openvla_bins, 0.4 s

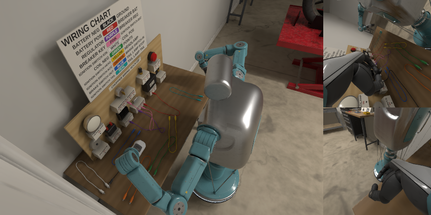R 414 -233 1469, 62 30 72, 2 91 -40, 10, tips 18 29 107, 17 65 107, 6 43 74. L -128 221 906, -32 43 84, -45 71 -54, 1, tips 18 -35 106, 19 -58 108, 6 -44 64. Base. Camera 1927, -6 -62 -78

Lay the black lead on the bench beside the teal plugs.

128 128 128 128 128 128 27 128 128 128 128 128 128 128 128 128 132 87 95 128 129 129 0 128 128 128 128 128 128 128 128 128 128 128 128
